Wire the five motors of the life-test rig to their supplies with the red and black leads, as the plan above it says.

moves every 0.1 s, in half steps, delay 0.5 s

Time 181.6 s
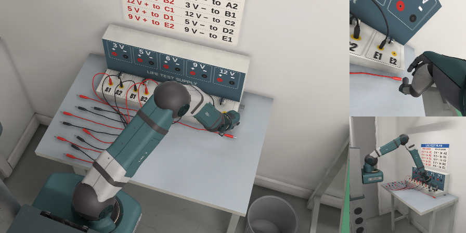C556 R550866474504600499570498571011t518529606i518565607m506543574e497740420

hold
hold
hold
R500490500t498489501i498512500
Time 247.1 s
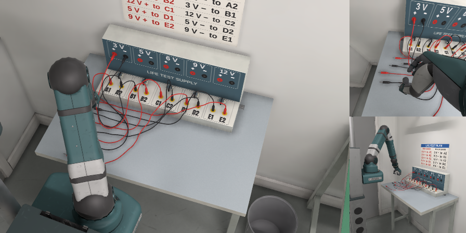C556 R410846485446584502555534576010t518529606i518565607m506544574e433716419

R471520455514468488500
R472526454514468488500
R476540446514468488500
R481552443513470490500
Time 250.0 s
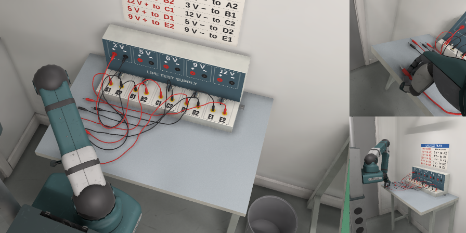C556 R399883454471596499496500600005t518533606i518561607m506544574e413747440

Rt501513493i502488493
Rt501512494m500500497
Rt501512495i502489494m500500497
R500502500m500500497
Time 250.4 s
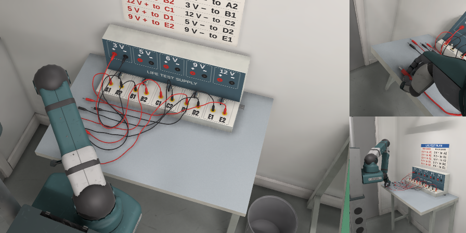C556 R399883454471596499496500600003t518534606i518558608m506544574e413747440

R499496502m500500497
R498486503t502512495i498488494m500500497
R495470506t503510495i497491495m500500497
R496454509t503506497i496494497m500500497
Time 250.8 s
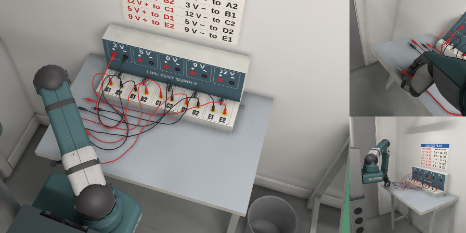C556 R399883454471596499496500600000t518536604i519556606m506544571e413747440

R496432515t503504498i497496498m500500497
R496414522500502500500m500501498
R501406528496508502500m500501498
R510406533494516505500t502506498i501494497
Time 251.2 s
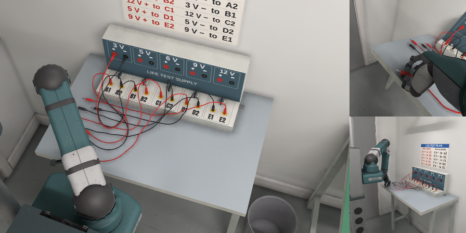C556 R399882454471596499496500600000t516537605i524555606m506544567e414745440

R521412539490524507500
R530422543486530509500
R536440542486532509500t501508496i501493496
R538454539486532509500t501507497i501493497
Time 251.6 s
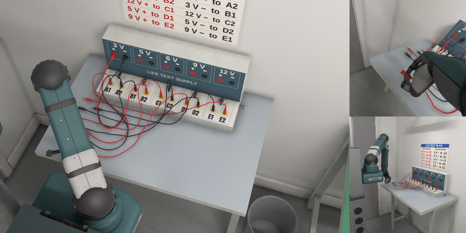C556 R398868458471596499497500600000t518536605i519556607m507544563e418731431

R541462539487532510500i501494497
R542464537488532509500
R539470538488532509500
R538474539487532510500
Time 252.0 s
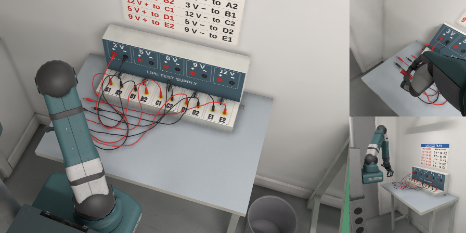C556 R402849466465594497513508599000t518536606i519556607m507545562e428714415

R540480540487532510500t501506497
R541484539488532509500
R542488537488532509500
R542492537488532509500
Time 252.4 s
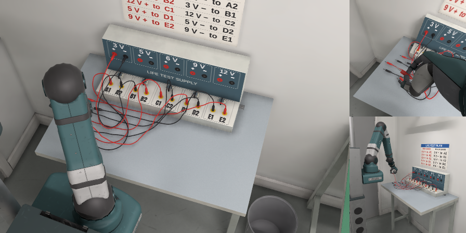C556 R410840474457590497535519592000t518536606i519556608m507545562e434709409

R542496540488532509500
R542498540488532509500
R544500538488534509500
R544500538488534509500t501508497i501492496
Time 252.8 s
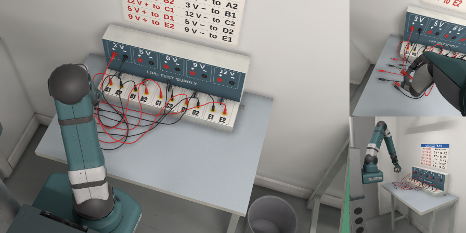C556 R417835482450587501554531578000t518536606i519556608m507545562e438709409

R542500540488534509500t502509496i502491495
R542498540490532507500t502511495i502490494
R542498540490532507500t502512494i502489493
R541496542490534507500t502513493i503487492
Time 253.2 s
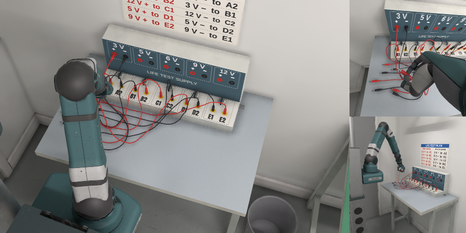C556 R425834490444583506568542560000t518536606i519556608m507545562e441710412

R543498543490534507500t502514492i502486491
R541498542490534507500
R542494540490534507500
R542492540490534507500
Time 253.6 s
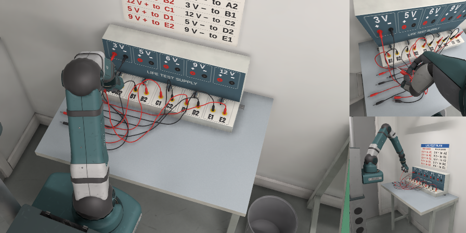C556 R434834499441580513578551537000t518536606i519556608m507545562e443714418

R543498543490534507500
R542508547491532506500
R537524553492528504500
R535538557493522502500
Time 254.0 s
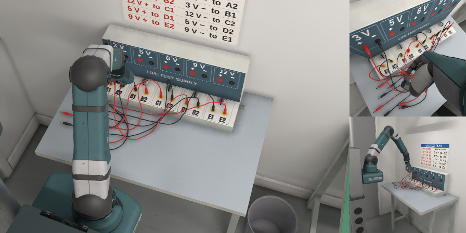C556 R443833508441578522581558512000t518537606i519556608m507545562e447718423

R525546547496514502500
R515544534
R509534522
R507522513
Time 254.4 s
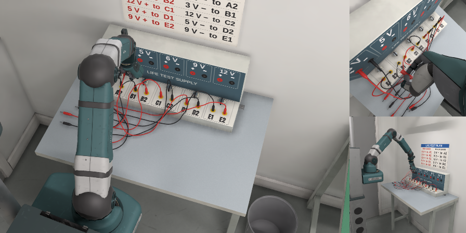C556 R452833518444577530578562487000t518537606i519556608m507545562e450724430

R505512506t502512493i503488492
R503506502500502500500t502508496i502492495
Rt501506497i501494496
hold
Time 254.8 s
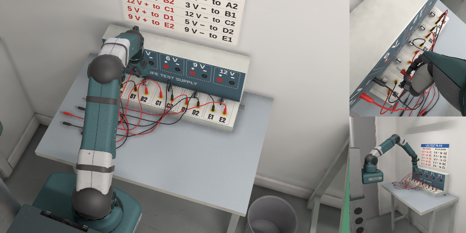C556 R457842528446577533574562476000t518537606i519556608m507545562e453736440

hold
hold
R505498514507496498500
R509498524512492497500
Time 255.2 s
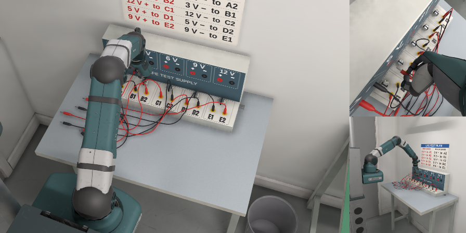C556 R458845530446577534574562476000t519536606i519556608m507545562e454740442

R509498522510494497500
R506500515
R503500510
R502500507
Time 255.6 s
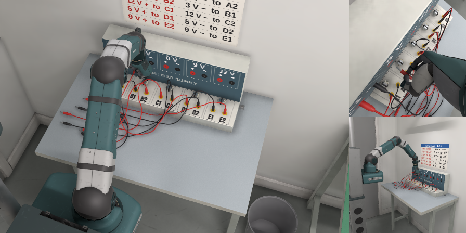C556 R459845530446577534574563477000t519536606i519556608m507545562e454740442

R502500504
R502498504
R502498504
hold
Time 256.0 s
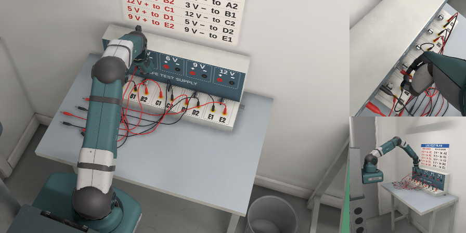C556 R460845535446576536576563483000t519536606i519556608m507545562e454741443

hold
Rt502507496i502492495
Rt502509496i502491495
Rt502510495i502489494
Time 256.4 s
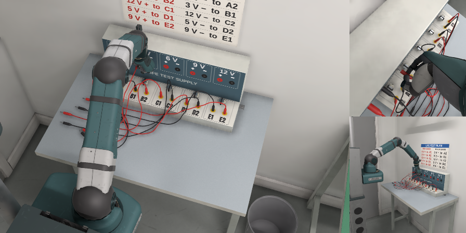C556 R460845536446576536576563483000t518536606i519556608m507545562e455742443

Rt501512494i502488492
Rt502513493i503487492
R500500503t502514492i503486491
R503500510499506502500t503517490i504484489
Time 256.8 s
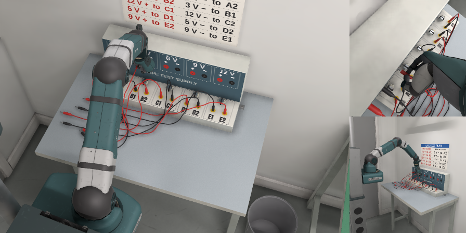C556 R461845536446576537576563483000t518536606i519556608m507545562e455742443

R503500515498514503500t502513493i503487492
R503502510496512502500t501504498i501495498
R502500501t500499500i500501500
R498502486500500500500t501496501i500503500
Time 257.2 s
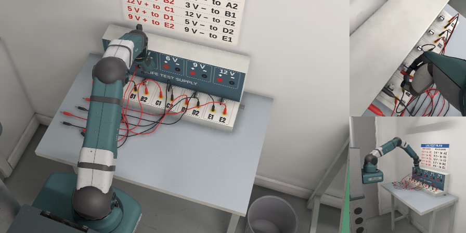C556 R461845536446576537576563483000t518537606i519556608m507545562e455742443

R495504474t501495501i499505499
R494502478t500494501i499507499m500499505
Rt499500500i500495500m500499512
Rt499500499i500496500
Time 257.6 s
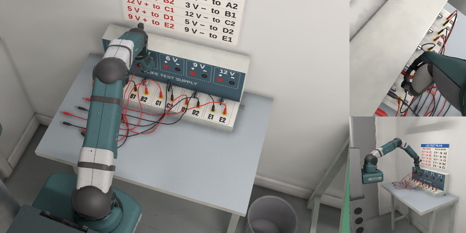C556 R461845538447576539574563477000t518537606i519556608m507545562e455744444

R499500502
R499500502i501495500
R502500501
R502500501i500495500
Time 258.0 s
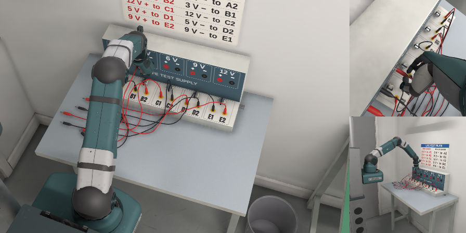C556 R460845534447576539574563477007t518531607i518561607m507544563e454741443

Rt500502500i500499499
R499500504t501508497i501495496m500500498
R501500508t502514494i503490492m500500497
R503500512t502514493i503488491m500500497
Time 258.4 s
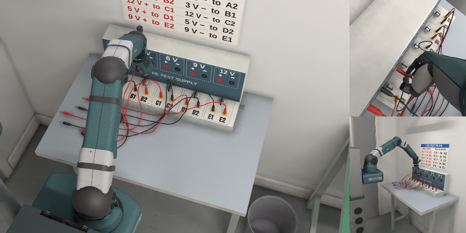C556 R460845534447576539574563477004t517532606i519556608m507544574e454741443

R507498518t502515492i503486490m500500497
R509498522t503515491i504485489m500500497
R509498522t503517490i504483489m500500497
R507496518m500500497
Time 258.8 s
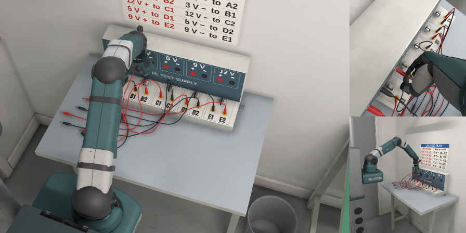C556 R460845534447576539574563477000t518534606i519553608m507544574e454742443

hold
R503498515t504512494i502490492m499500500
R503498512t503501499i500503497m500499503
R500498510t503494500i498512499m500499505
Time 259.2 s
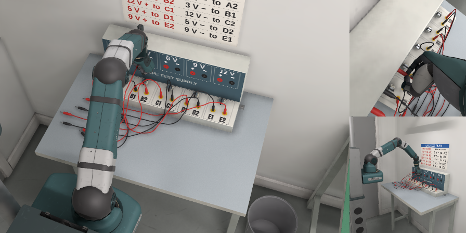C556 R461845536447576538574563476000t516536605i519553607m507544570e455744444

R499498504t503492501i497512500m500500506
R497500490t502492502i498510501
R495498486t501496501i500504501
R496500492t500499500i500501500
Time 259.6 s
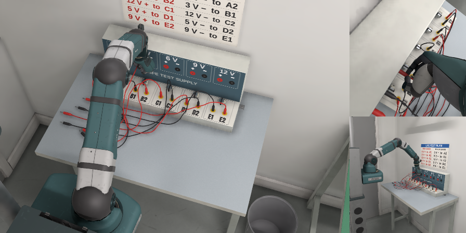C556 R461845537447576538574563476000t515536606i519553608m507544567e455744444

R498502496i500499500
hold
R501498498
hold
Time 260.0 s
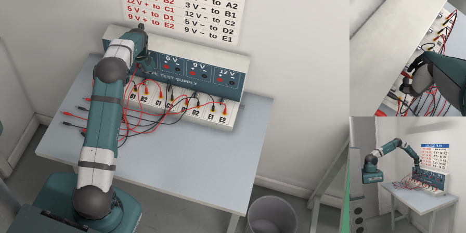C556 R461845537447576539574563477011t517528607i517566607m506543573e455743444

hold
hold
R507486490500502500500t500502499i500499499
R511472478t500505498i500496498m500500498
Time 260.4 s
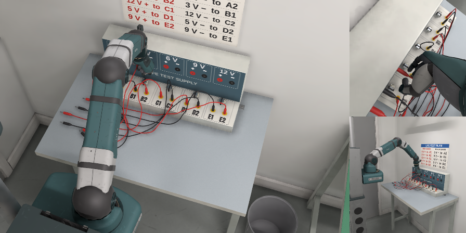C556 R460845536447576539574563477013t517527607i517566608m506544574e454742444

R501458463t500502500i500498500m500500501
R479452451500496500500t500504499i500496499m500500498
R453454446501490498500t500498501i500501501m500500501
R433464446501482498500m500500501
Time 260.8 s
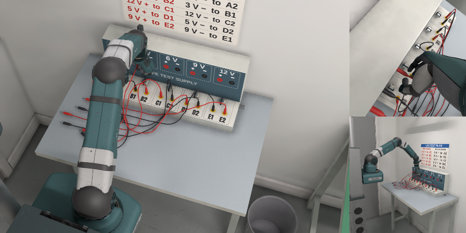C556 R461845535447576539574563477013t517527607i517566608m506544574e454742443

R432482453505472496500
R439498461506468495500
R446508469508466493500
R452512474510466493500
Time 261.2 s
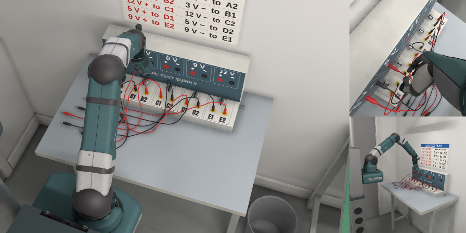C556 R458836527447575539574563478007t517531606i518563607m506544573e454733437

R455516476510466493500
R459516478510466493500
R459518478510466493500
R459518478510468493500
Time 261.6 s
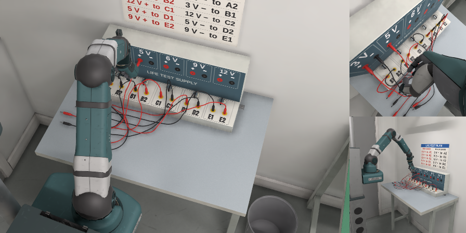C556 R445833517442576531579562496011t517529606i518565607m506543574e448723429

R457518480510468493500
R459518481510466490500
R459518478512466491500
R459518478512468491500
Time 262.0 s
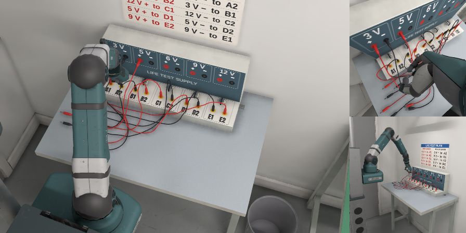C556 R435836512440577522580556522011t517529606i518565607m506543574e444721426

R459516478512468491500
R459516478512468491500
R459516478512468491500
R459516478510468490500
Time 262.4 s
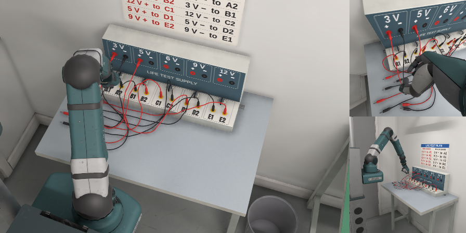C556 R426840507441580512575548546011t517529606i518565607m506543574e441720426

R459516478511468488500
R459518478513468490500
R458518476513468490500
R457516477513470490500
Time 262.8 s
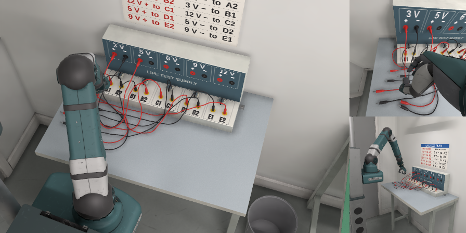C556 R418844503445583506564538566011t517529606i518565607m506543574e437720425

R457516477513470490500
R456516479513468490500
R456520479513468490500
R457528480514470488500
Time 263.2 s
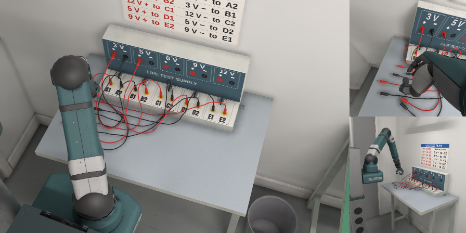C556 R410848498451587500549527583011t517529606i518565607m506543574e433721426

R459538478516470489500
R460552477514472491500
R467566480512478491500
R478576486508484493500
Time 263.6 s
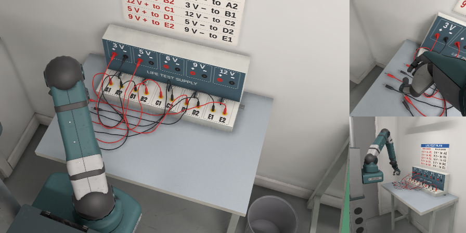C556 R401852493459591498529515595011t517529606i518565607m506543574e429722426

R488568493505492496500
R495554496
R500538500
R502526501500500500500
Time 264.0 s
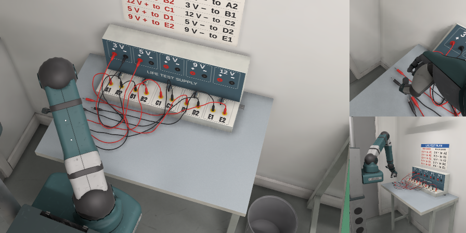C556 R393862489467594500508503600011t517529606i518565607m506543574e423728430

hold
R500504500
hold
hold
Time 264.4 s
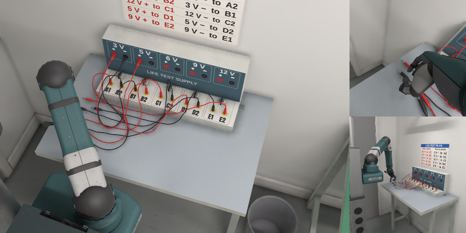C556 R391875488469595501503500600011t517529606i518565607m506543574e418740438

hold
R501510508
R501522518
R501524516500502500500
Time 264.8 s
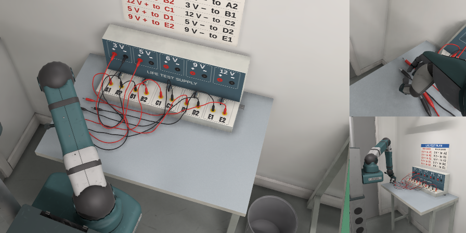C556 R391878488469595501503500600011t517529606i518565607m506543574e417743440

R500520510t500505500i500496500
R500512503
R500508500i500495500
Ri501495500
hold
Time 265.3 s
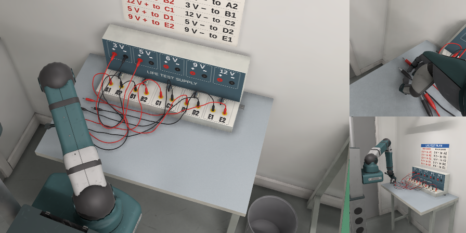C556 R391880490469595501503500600011t517529606i518565607m506543574e417746441

Rt500502500i501496500
Rt500503501
Rt500501499i500498499
Rt500506497i501494496m500500497
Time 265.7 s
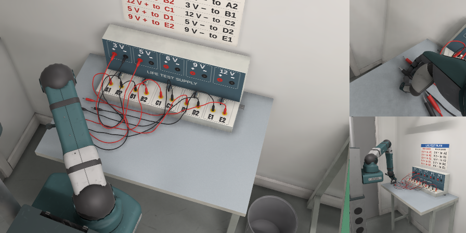C556 R391883491469595501504500600005t518533606i518561607m506543574e417748442

Rt501511494i502489493
Rt501513494i502488493m500500497
Ri502488494m500500497
Rt501513495m500500497
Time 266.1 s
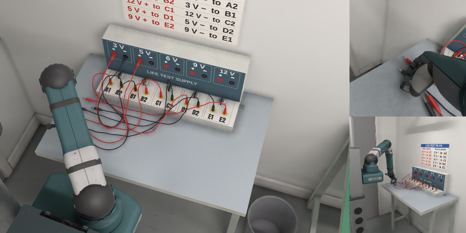C556 R391883491469595501504500600002t518534606i519557608m506543574e417748442

R501502498t502513494i502488493m500500497
R501494498m500500497
R501482498
R501462498t501510495i502490494m500500497
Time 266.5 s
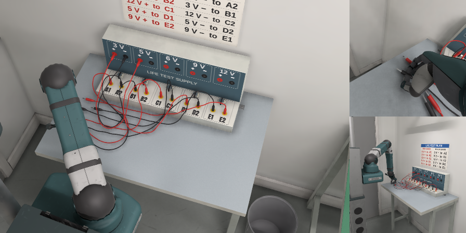C556 R391883491469595501504500600000t518536604i520556606m506544571e417748442

R502442497t501505498i501494497m500500497
R502420497t501504498i501495497m500500497
R506404502496504502500m500501498
R520398507494512505500t501506497i501494496
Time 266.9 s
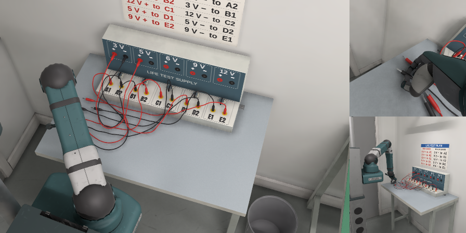C556 R391883491469595501504500600000t518536605i519555607m506544568e417748442

R532402511490520507500t501508496i501492496m500501499
R543414516486526509500t502510495i502491495
R548430519484530511500t501511495i502490494
R553444520484532511500t502512494i503488493
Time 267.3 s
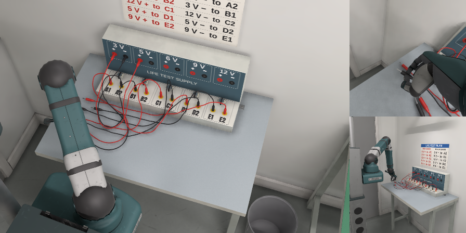C556 R392871491469595501504500600000t518535605i519555607m507544564e419737437

R554454521484532511500t502513493i502488492
R554464521486532509500t502514493i503486492
R554472521487532510500i503487492
R555476520487532510500t501509496i501491495
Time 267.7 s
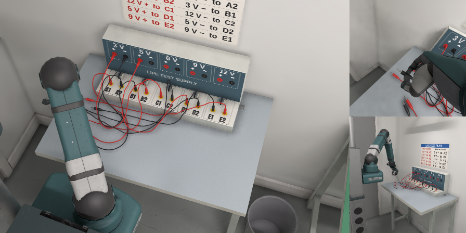C556 R398850493464593499517507598000t518535605i519555607m507545563e427722425

R557482518487532510500t501506498i501494497
R557486518487534510500
R557490518487534510500
R557494518488532509500
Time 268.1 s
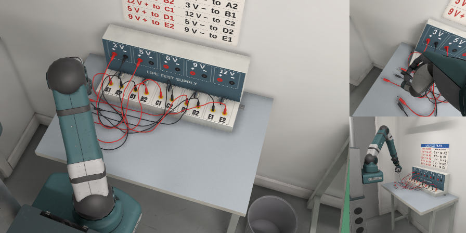C556 R408839497456590499539520590000t518536605i519555607m507545562e433716420

R555496520488532509500
R555498520488534509500
R555498520488534509500
R555498520488534509500
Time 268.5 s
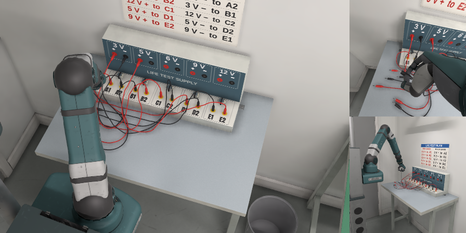C556 R419835501449586503558532575000t518535606i519555608m507545562e438715419

R555498517488534509500
R555498517488534509500
R554498518488534509500
R557496521490534507500
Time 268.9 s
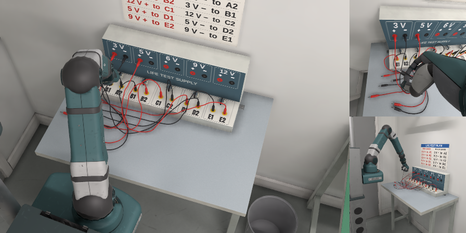C556 R430834505444583508572543555000t518536606i519555608m507545562e442716420

R558496519490534507500t502508496i502492495
R555494517490534507500t502510495i502491494
R555494520490534507500t501511494i502489493
R556500522488534506500
